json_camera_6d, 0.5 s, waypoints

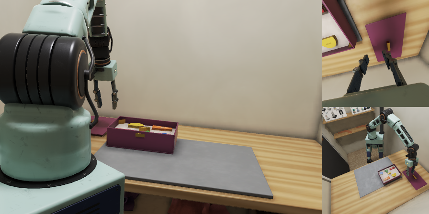R -219 -17 1162, -1 81 58, -99 -10 12, 50. Camera 397, 7 -97 -24
{"arm": {"position": [-0.219, -0.017, 1.162], "rotation": [-0.160, 0.574, -0.803, -0.987, -0.100, 0.125], "gripper": 0.050}}

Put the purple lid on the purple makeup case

{"arm": {"position": [-0.280, 0.015, 1.220], "rotation": [-0.159, 0.581, -0.798, -0.987, -0.101, 0.123], "gripper": 0.051}}
